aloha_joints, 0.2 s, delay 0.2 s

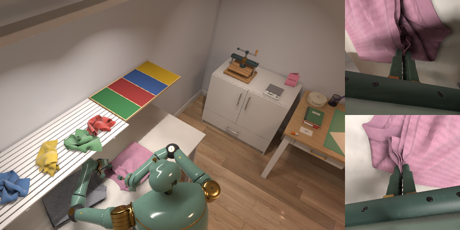R joints 115 -18 -109 95 109 -98 75, 420 120 819, 39 -10 -91, 86 -32 40, 4. L joints 57 49 -36 92 111 -85 -132, 599 248 818, 27 -58 -76, 9 81 -58, 4. Torso joints 197. Base. Camera -406 260 2302, 65 -29 -70, -33 -94 8
[0.989, 0.862, -0.632, 1.613, 1.935, -1.482, -2.298, 0.04, 2.016, -0.306, -1.901, 1.662, 1.896, -1.714, 1.308, 0.04, 0.197, 0.000, 0.000, 0.000]

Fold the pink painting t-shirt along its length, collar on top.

[1.018, 0.881, -0.691, 1.714, 1.763, -1.475, -2.057, 0.03, 2.010, -0.291, -1.895, 1.659, 1.899, -1.681, 1.377, 0.01, 0.197, 0.000, 0.000, 0.000]
